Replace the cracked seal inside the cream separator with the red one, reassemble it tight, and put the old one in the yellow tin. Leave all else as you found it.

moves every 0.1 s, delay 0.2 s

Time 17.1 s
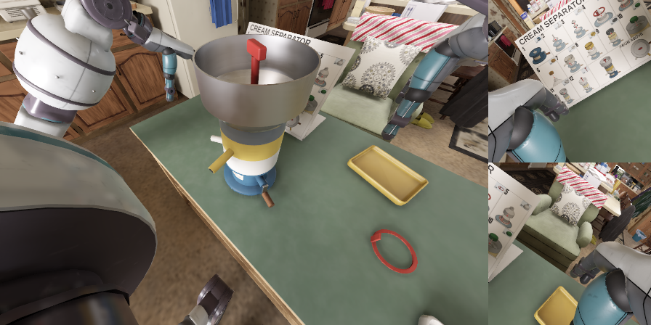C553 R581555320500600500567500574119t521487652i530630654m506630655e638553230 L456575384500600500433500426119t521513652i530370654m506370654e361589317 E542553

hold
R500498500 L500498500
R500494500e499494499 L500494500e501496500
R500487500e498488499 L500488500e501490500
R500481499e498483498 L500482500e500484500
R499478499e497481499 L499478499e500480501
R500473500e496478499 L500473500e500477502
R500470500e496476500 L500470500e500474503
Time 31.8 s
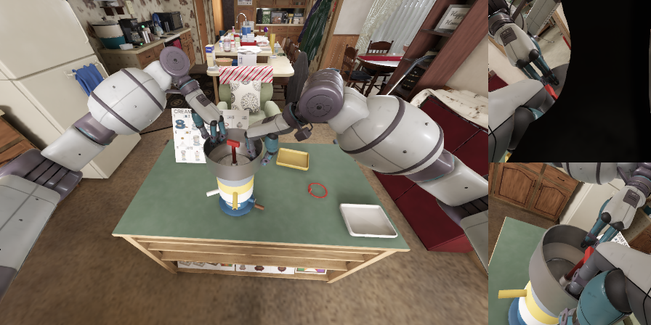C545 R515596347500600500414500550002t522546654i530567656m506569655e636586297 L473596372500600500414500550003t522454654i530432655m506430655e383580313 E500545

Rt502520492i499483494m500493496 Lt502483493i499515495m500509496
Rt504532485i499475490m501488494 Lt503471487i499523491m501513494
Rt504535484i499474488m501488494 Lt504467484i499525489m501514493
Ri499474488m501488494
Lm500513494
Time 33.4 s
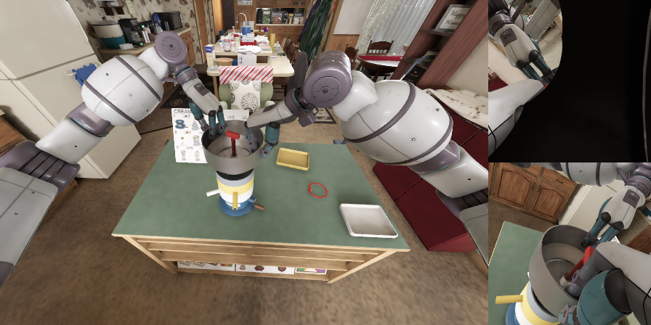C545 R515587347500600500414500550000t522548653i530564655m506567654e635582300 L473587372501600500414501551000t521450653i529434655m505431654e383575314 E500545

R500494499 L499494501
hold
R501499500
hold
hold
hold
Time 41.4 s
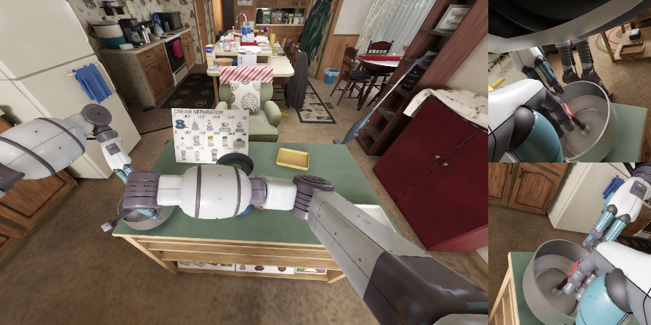C545 R419638327500600500430500571047t521524653i530591654m505592655e551608321 L385633361500600501428500569047t521476653i530409654m506408654e348577276 E500545

R507469505500499500500 L506475504500484500500
R511467507 L506476505500482500500
R514466510500498500500 L506476504500482499500
R515465512 L505476505500482499500
R515466510500498500500e511480510 L506478505501481499500
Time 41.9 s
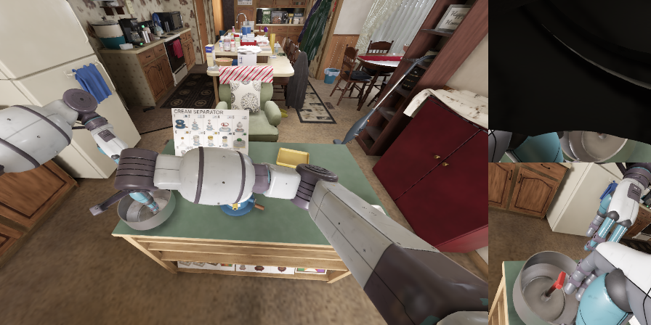C545 R423622329500600500428500570047t521524653i530591654m505592655e553600325 L388620363500600500412500547047t521476653i530409654m506408654e346573273 E500545

R515466508 L506479505501481500500
R516466508500498499500 L506479505500481500500
R518468510 L507479505500482499500
R521474513500498500500 L507481505500482499500
R526482514499497500500 L508483504501481499500e492489487
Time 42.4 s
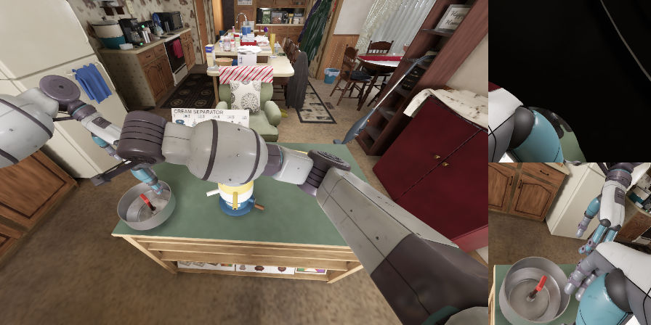C545 R432605334500600501426500568047t521524653i530591654m505592655e559591329 L391609366500600500401500516047t521476653i530409654m506408654e343570268 E500545

R531488515499497500500 L509487503501481500500
R533490515500497500500 L511490502501481500500
R534492514500496500500 L512495502500482499500
R534491515500496499500e535493497 L511496503500482499500
R534492515499497499500e535492496 L511496503501482499500
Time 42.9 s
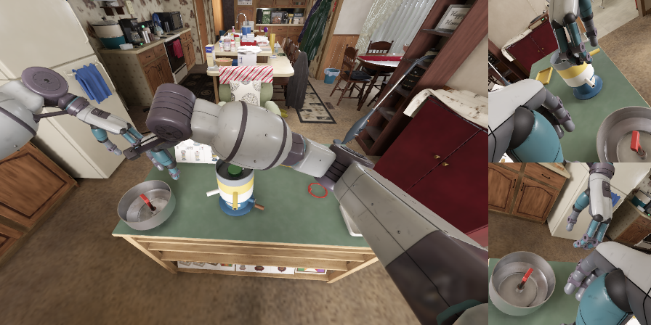C545 R446598341499600501423499563047t521524653i530591654m505592655e573588329 L396603367500600500401499484047t521476653i530409654m506408654e339566262 E500545

R534491515499497500500 L513496503501481500500
R534491515500497500500 L513496502501481500500
R535491515500496500500 L513497502500481500500
R534492516500496500500 L512497503501482500500
R534496516499497500500 L511498504501482500500
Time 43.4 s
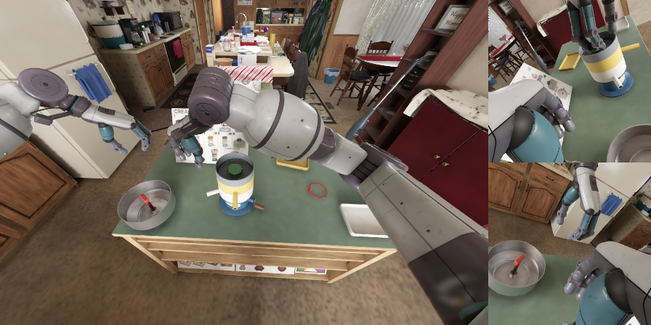C545 R464594348500600501419499558047t521524653i530591654m505592655e590585326 L402601369500600500412499453047t521476653i530409654m506408654e337563257 E500545

R535501515499497499500 L512497503501482499500
R535505514500497499500 L513497503500481499500
R534507512500497500500 L513497502500481500500
R533508511500497500500 L513497503501482500500
R531508511500497500500 L512497503501484500500
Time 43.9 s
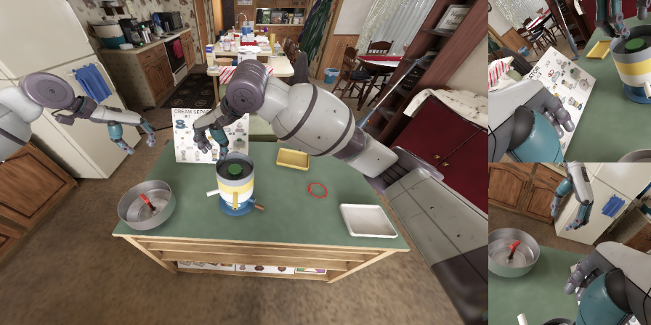C545 R481594355500600500416500554047t521524653i530591654m505592655e606586319 L408600370500600499432500427047t521476653i530409654m506408654e336562255 E500545

R527508510 L510497503500486500500
R520507506499498500500 L506498502500490500500e500497503
R512503504e511497495 L503500502500494500500
R505501502 L501500501
hold
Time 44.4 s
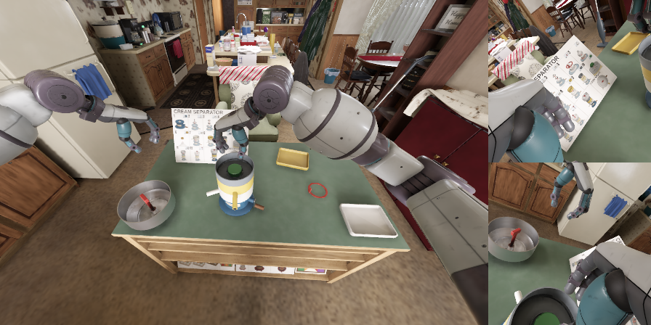C545 R493597359500600500414500550047t521524653i530591654m505592655e615587313 L412598371500600500449500414047t521476653i530409654m506408654e336561256 E500545

hold
hold
hold
Rt500496501i500507500m501502500
Rt500477501i500527497m500516499
Rt500455494i500547489m500534495
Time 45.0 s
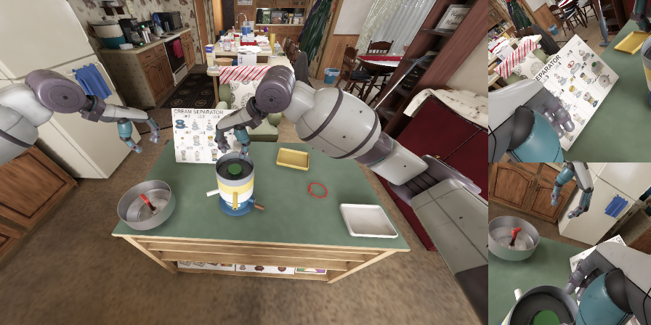C545 R493597359500600500414500550047t521524653i530592654m505592655e616586313 L413598371500600500449500414047t521476653i530409654m506408654e336561256 E500545

Rt500442481i500553482m500552486
Rt499454478i500542479m500547482
Rm500535482
Rt501491491i500510492m500518488
Rt501497496
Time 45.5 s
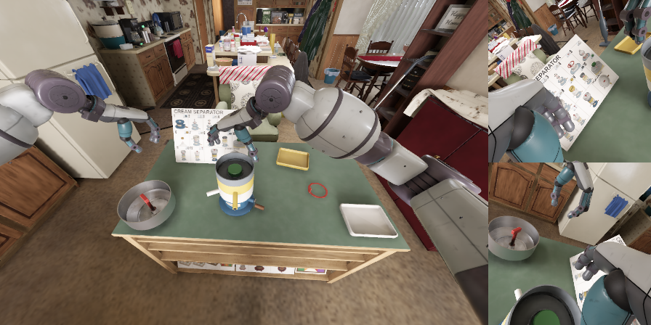C545 R493597359500600500414500550119t520461637i530654635m506648640e616586313 L413598372500600500449500414047t521476653i530409654m506408654e336561256 E500545

hold
hold
R501503500
R501506500
R502514500
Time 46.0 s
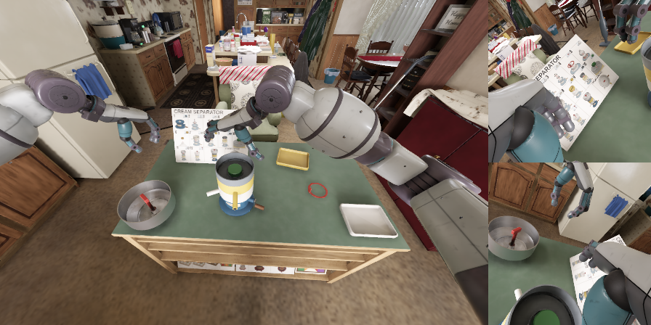C545 R493598359500600500414500550119t521456630i530659630m505661631e616586313 L413598372500600500449500414047t521476653i530409654m506408654e336561256 E500545

R502520501
R502527500
R502529500
R502527499
R501523500
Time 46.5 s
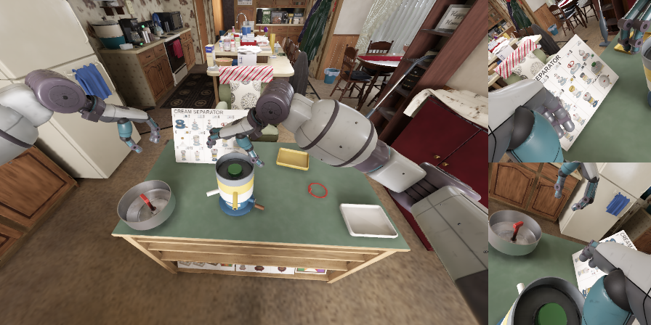C545 R494608359500600500414500550119t521456630i530659630m505661631e618591309 L413598371500600500449500414047t521476653i530409654m506408654e336561256 E500545

R500518500
R500517501
R500512501
R500508501
hold
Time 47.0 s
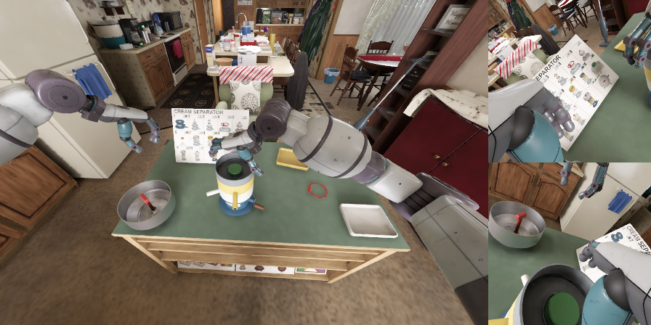C545 R494617359500600500414500550119t521456630i530659630m505661631e618596306 L413598372500600500449500414047t521476653i530409654m506408654e336561256 E500545

R500502500
hold
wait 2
Rt500502501i500498502m500497502
Rt500505504i500495505m500495505
hold
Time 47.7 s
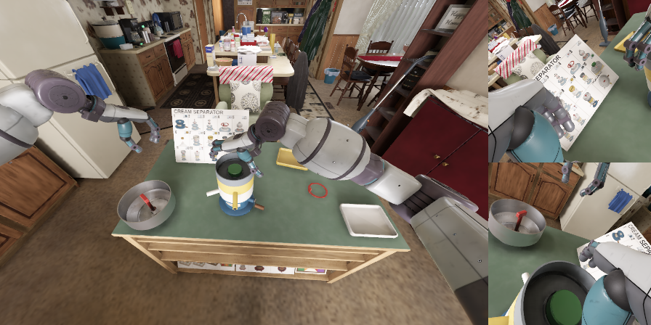C545 R494618360500600500414500550119t521456631i530659631m505660632e618596306 L413598372500600500449500414047t521476653i530409654m506408654e336561256 E500545

Rt500505504i500496505m500496505
Rt500504505i500496504m500495505
Rt500504505i500495505m500495505
Rt500504505i500494505m500494505
Rt500504503i500494504m500494504
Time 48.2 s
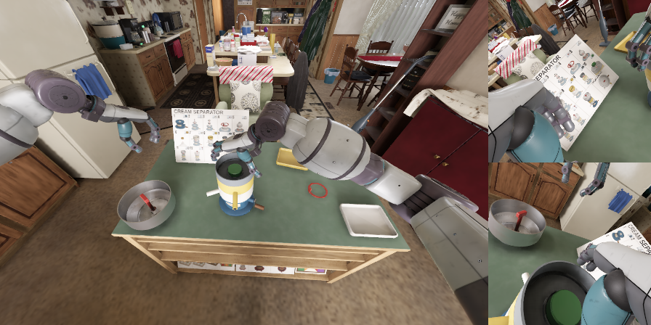C545 R494618360500600500414500550119t521463637i530652638m506652640e618596306 L413598372500600500449500414047t521476653i530409654m506408654e336561256 E500545

Rt501500500i500494505m500494505
Rt500498497i500494504m500494504
Ri500495504m500495504
Ri500494504m500494504
Ri500499500m500495503
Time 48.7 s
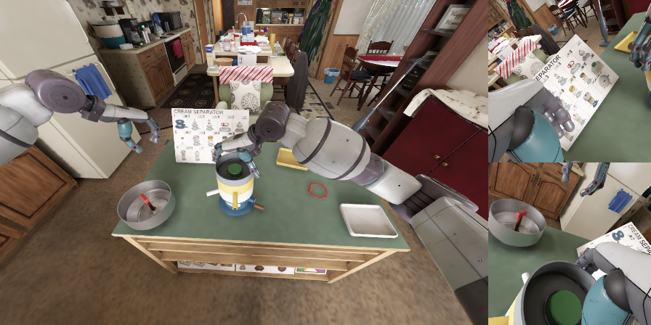C545 R494618360500600500414500550119t521463637i530643645m506643646e618596306 L413598372500600500449500414047t521476653i530409654m506408654e336561256 E500545

Ri500501499m500495503
Rm500495503
Rm500495503
Rm500498501
Rt500505504i500496502m500498500
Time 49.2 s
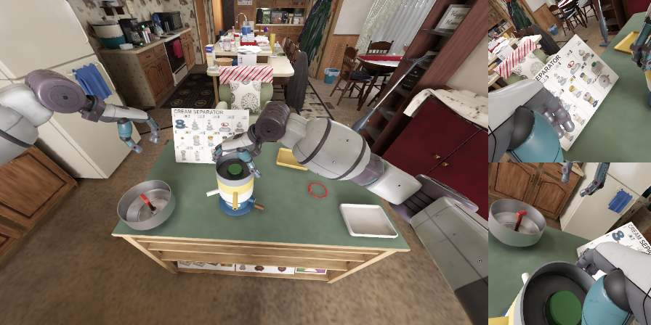C545 R494618360500600500414500550119t521462636i530643645m506636652e618596306 L413598372500600500449500414047t521476653i530409654m506408654e336561256 E500545

Rt500512507i500490504m500495500
Rt501518509i500486505m500492501
Rt500511505i500493502m500498499
Rt500497498i500508494m500507494
Rt497487491i500517487m500519486
Rt498483486i499514489m500524482
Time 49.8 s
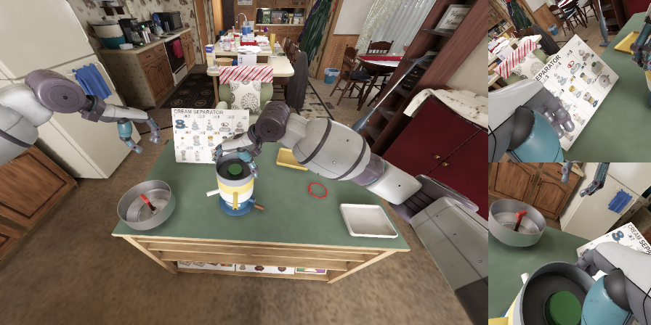C545 R494618360500600500414500550119t522473644i530639646m506636650e619597306 L413598372500600500449500414047t521476653i530409654m506408654e336561256 E500545

Rt500488488i500515488m500517486
Rt501495494m500508492
Ri500505496m500502498
Ri500501499
hold
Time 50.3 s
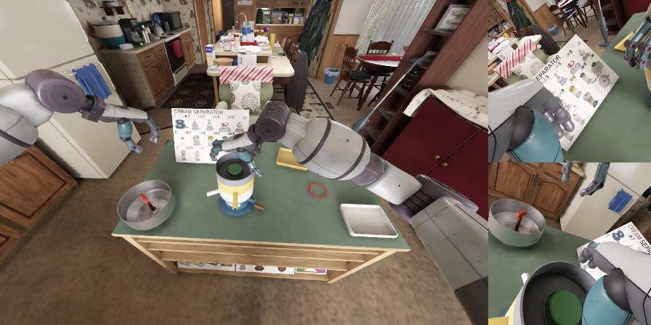C545 R494618360500600500414500550119t521456630i530660631m505660631e619596306 L413598372500600500449500414047t521476653i530409654m506408654e336561256 E500545

hold
R500496500
R501492500
R502485499
R503480497501500500500
R507478494501500501500
R513480491502500503500
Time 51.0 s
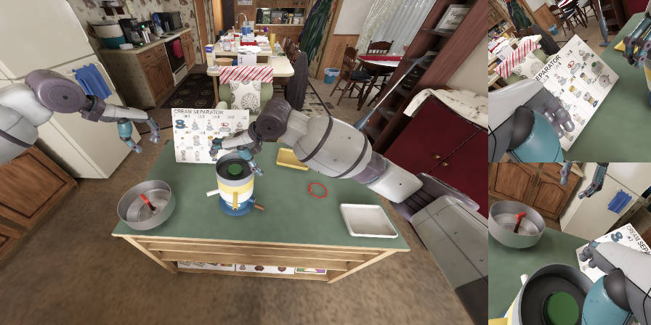C545 R495614359500600500414500550119t521456630i530660630m505660631e619594307 L413598371500600500449500414047t521476653i530409654m506408654e336561256 E500545

R521486487502500505500e527495482
R527491485503500506500
R528495484503500506500
R525498484503500505500
R518499488502500504500
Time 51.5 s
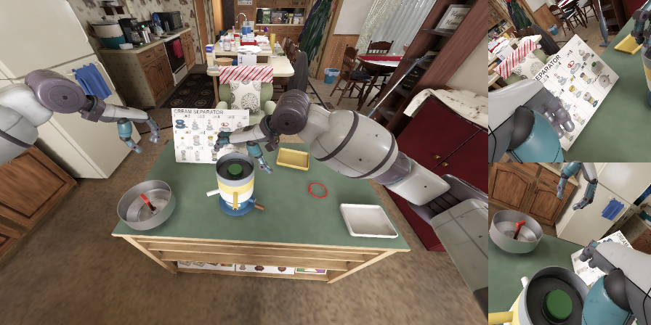C545 R504606354493600505414492550119t521456630i530660630m505660631e632592298 L413598371500600500449500414047t521476653i530409654m506408654e336561256 E500545

R511500493
R505500497
hold
hold
hold
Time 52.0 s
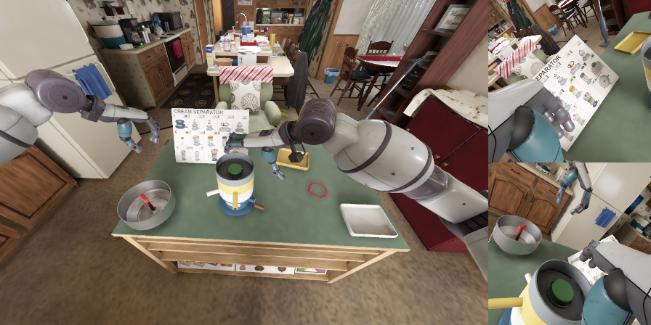C545 R510606349488599507414486550119t521456630i530660630m505660631e638592291 L413598371500600500449500414047t521476653i530409654m506408654e336561256 E500545

hold
Rt500500501i500499502
Rt500506507i500493509m500496505
Rt502515514i500481517m500491510
Rt500524518i500476519m500480518
Rt500524515i500476515m500478517
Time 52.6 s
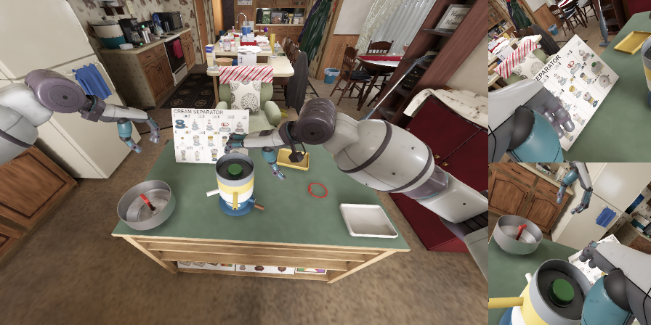C545 R510606349488599507414486550119t521459634i530657635m505659634e638592291 L413598371500600500449500414047t521476653i530409654m506408654e336561256 E500545

Rt501516508m500484511
Rt500509503i500492503m500487506
hold
hold
Rt500508502i500498501m500495501
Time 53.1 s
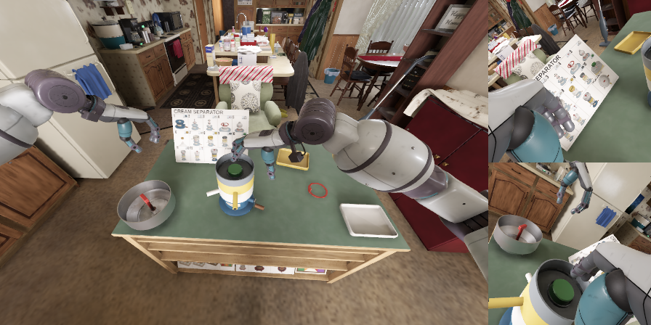C545 R510606349488599507414486550119t522485651i530628654m506633653e638592291 L413598371500600500449500414047t521476653i530409654m506408654e336561256 E500545

Rt500511502i500496500m500493500
Rt500513501i500493500m500490500
Rt500512500i500491499m500489500
Rt500510499i500490499m500489500
Rt500510500i500490500m500489500
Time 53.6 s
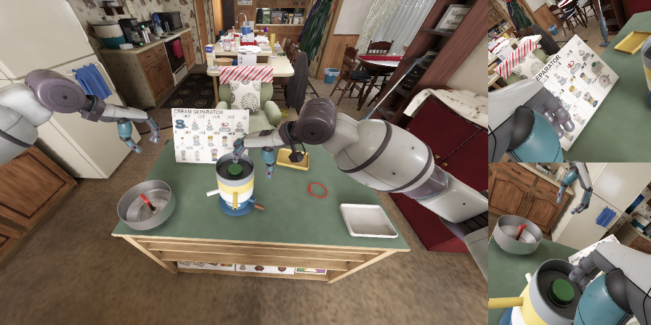C545 R510606349488599507414486550102t522499654i529620655m506622654e638592291 L413598371500600500449500414047t521476653i530409654m506408654e336561256 E500545

Rt500510500i500490500m500489500
Rt500511500i500489500m500489500
Rt500512500i500489500m500489500
Rt500510500i500489500m500489500
Rt500509500i500489500m500489500
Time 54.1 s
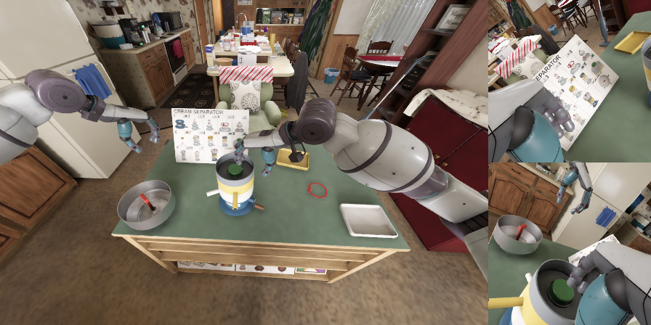C545 R510606349488599507414486550069t522515653i529603655m506605654e638592291 L413598371500600500449500414047t521476653i530409654m506408654e336561256 E500545

Rt500508500i500490500m500489500
Rt500505499i500495499m500498499
Rt500497500i500499500m500499500
Rt500499500i500499500m500498500
Ri501500500m500500501
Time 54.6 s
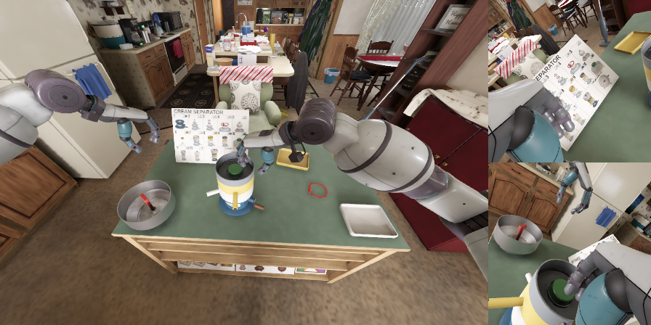C545 R510606349488599507414486550043t522527653i529589654m506592654e638592291 L413598371500600500449500414047t521476653i530409654m506408654e336561256 E500545

Rt501516498i500491499m500496499
Rt500501500i500499500m500499500
Rt500501500
Rt499495501m500499501
Rm500499500
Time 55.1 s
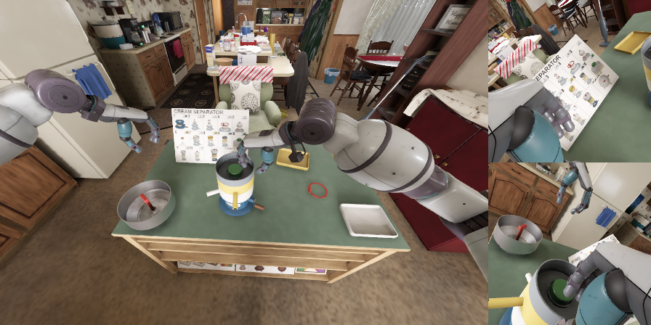C545 R510606349488599507414486550035t522532652i530585654m506589654e638592291 L413598371500600500449500414047t521476653i530409654m506408654e336561256 E500545

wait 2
R500502501
R500504501
R499508501
R499510501
R499514501
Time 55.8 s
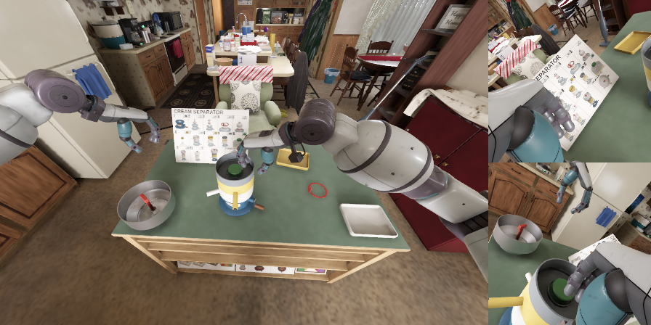C545 R510607350488599507414486550040t521528653i530588654m506588654e638593290 L413598371500600500449500414047t521476653i530409654m506408654e336561256 E500545

R500516502500500501500
R499516501
R499514501
R499510500
R499507500
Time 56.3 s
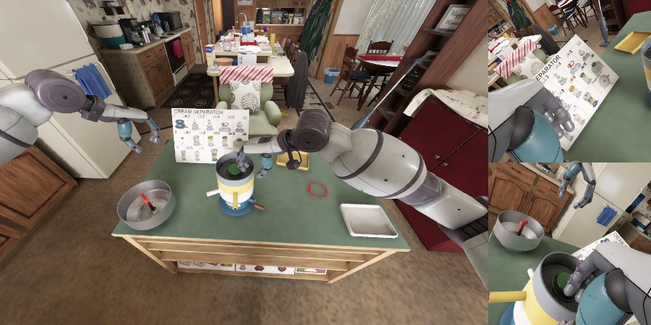C545 R509614350487599507415486550040t521528653i530588654m506588654e638596288 L413598371500600500449500414047t521476653i530409654m506408654e336561256 E500545

hold
R500501500
hold
hold
Rt500503500i500497500m500497500
Rt500505500i500496500m500495500
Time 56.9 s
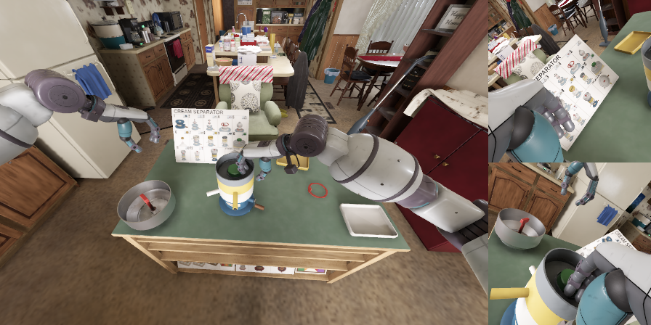C545 R509616350488599507415486550040t521528653i530588654m506588654e638597288 L413598371500600500449500414047t521476653i530409654m506408654e336561256 E500545

Ri500496500
Rt500504500i500496500m500495500
Rt500504500i500496500m500495500
Rt500504500i500496500m500495500
Rt500504500i500496500m500495500
Rt500504500i500496500m500495500
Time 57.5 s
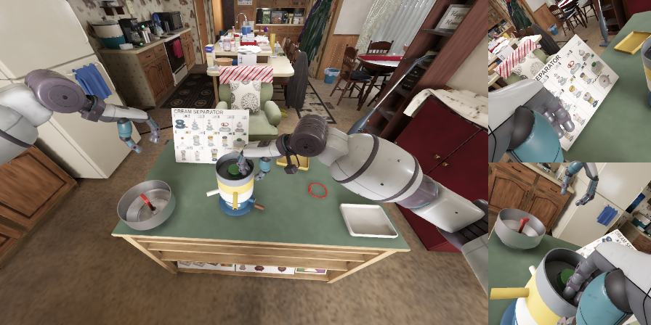C545 R509616350488599507415486550026t522535653i529581654m506581654e638597288 L413598371500600500449500414047t521476653i530409654m506408654e336561256 E500545

Rt500504500i500496500m500495500
Rt500504500i500496500m500495500
Rt500504500i500496500m500495500
Rt500504500i500496500m500495500
Rt500504500i500495500m500495500
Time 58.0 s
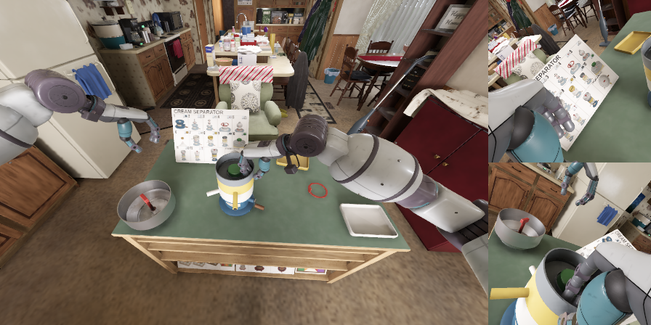C545 R509616350488599507415486550013t522541653i529576654m506573654e638597288 L413598371500600500449500414047t521476653i530409654m506408654e336561256 E500545

Rt499504500i500495500m500495500
Rt499499500i500495500m500495500
Ri500495500m500499500
Ri500495500
Rt502516496i500493497m500496498
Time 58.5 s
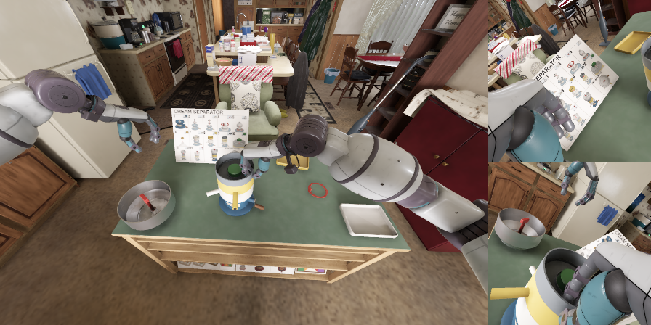C545 R509616350488599507415486550005t521543654i529569655m506567655e638597288 L413598371500600500449500414047t521476653i530409654m506408654e336561256 E500545

Rt503528490i500486493m501491495
Rt505537484i499481490m501487493
Rt504534485
Rm500486493
R500499500
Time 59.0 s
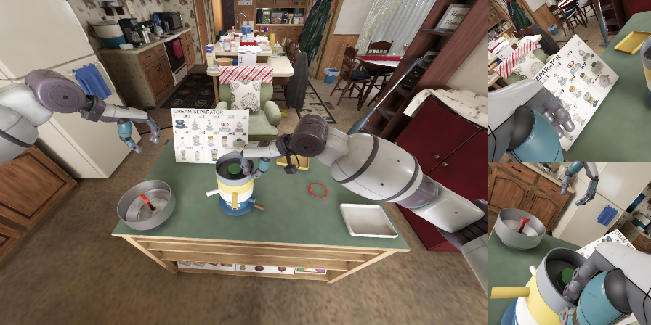C545 R509616350488599507415486550000t523546653i535563653m506567654e638597288 L413598371500600500449500414047t521476653i530409654m506408654e336561256 E500545

R500497500m501488494
R500495500t503529487i492488493
R500493500t502522491i492491495m502490495
R500491500t503520492m501491495
R500490500
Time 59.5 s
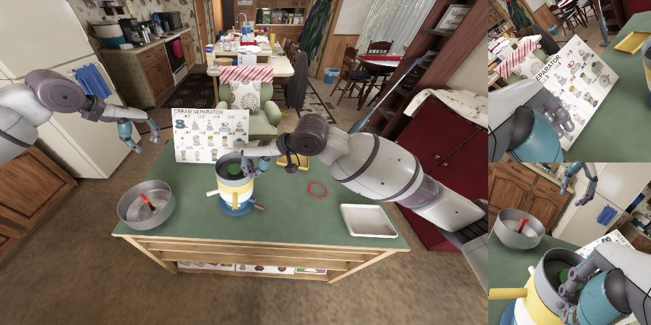C545 R509615350488599507415486550000t522550652i536560652m505564654e638597288 L413598371500600500449500414047t521476653i530409654m506408654e336561256 E500545

R500490500t506520492i499490495
R500491500t506523491i500488495m501489495
R500494500t506526489i500485493m501488494
R500496500t506529487i499482491m501487493
hold
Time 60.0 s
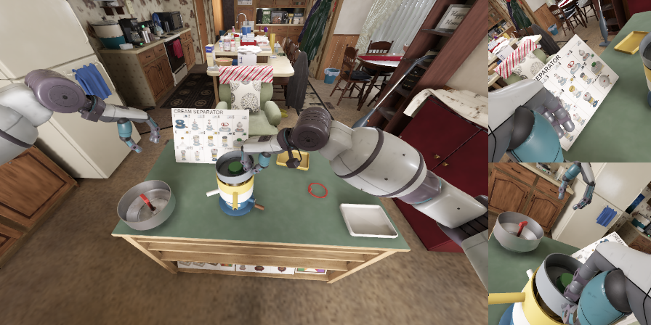C545 R509611350488599507415486550000t521551651i530563653m506564654e638595290 L413598371500600500449500414047t521476653i530409654m506408654e336561256 E500545

Ri496481490
hold
hold
R500501500
R500502500
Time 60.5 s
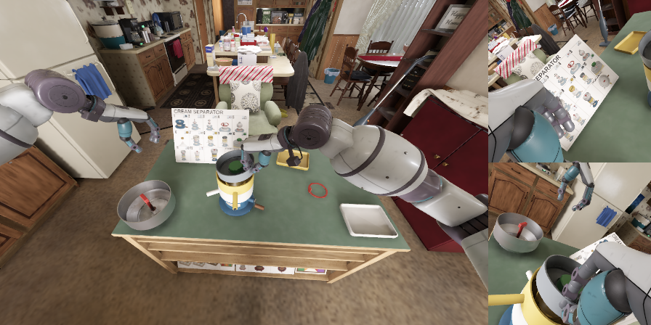C545 R509610350488599507415486550000t521551652i530563653m504564654e638594290 L413598371500600500449500414047t521476653i530409654m506408654e336561256 E500545

R500505500
R500507499
R500509499
R500509500
R500509501
